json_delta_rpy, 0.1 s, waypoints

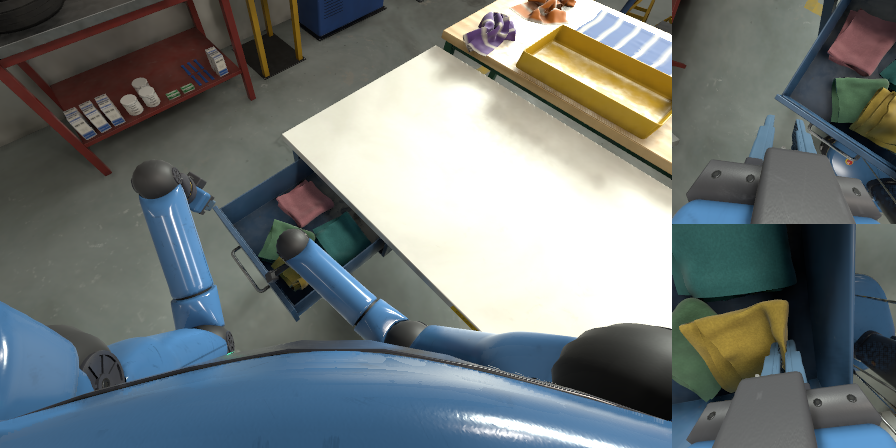R 383 68 699, 4 -13 -99, -77 -64 5, 9. L 511 336 891, 39 6 -92, -45 -86 -25, 28. Base. Head 0 62. Camera 95 0 1544, 47 0 -88, 0 -100 0

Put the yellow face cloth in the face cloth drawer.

{"right": {"position": {"x": 0.3, "y": 0.3, "z": 0.8}, "rotation": {"roll": 0.4, "pitch": -0.3, "yaw": 0.1}, "grip": 0.32}, "left": {"position": {"x": 0.0, "y": 0.0, "z": -0.1}}, "base": {"forward": 0.1, "left": -0.1, "turn_left": 0.0}}
